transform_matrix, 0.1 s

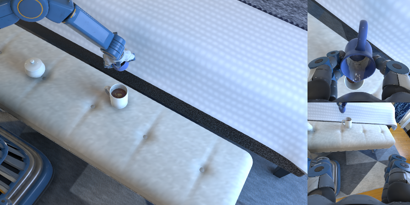R 409 -34 793, 23 76 -61, 97 -19 12, 115, tips 0 -72 116, 15 70 117, -15 70 117. L 384 635 626, -16 38 -91, 78 62 12, 49, tips 0 37 116, 16 -35 118, -15 -35 117. Camera 848 -15 1667, -20 46 -87, 86 51 7
right matrix: 0.025 0.973 0.228 0.409 0.618 -0.195 0.762 -0.034 0.786 0.122 -0.606 0.793; gripper: 0.115; thumb: 0.000 -0.072 0.116; index: 0.015 0.070 0.117; middle: -0.015 0.070 0.117
left matrix: -0.605 0.779 -0.162 0.384 0.689 0.615 0.383 0.635 0.398 0.120 -0.909 0.626; gripper: 0.049; thumb: 0.000 0.037 0.116; index: 0.016 -0.035 0.118; middle: -0.015 -0.035 0.117

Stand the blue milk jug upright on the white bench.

right matrix: 0.025 0.973 0.229 0.409 0.618 -0.195 0.762 -0.034 0.786 0.122 -0.606 0.793
left matrix: -0.658 0.743 -0.123 0.392 0.703 0.665 0.254 0.628 0.270 0.081 -0.959 0.641; gripper: 0.034; thumb: 0.000 0.024 0.112; index: 0.012 -0.025 0.115; middle: -0.010 -0.024 0.114
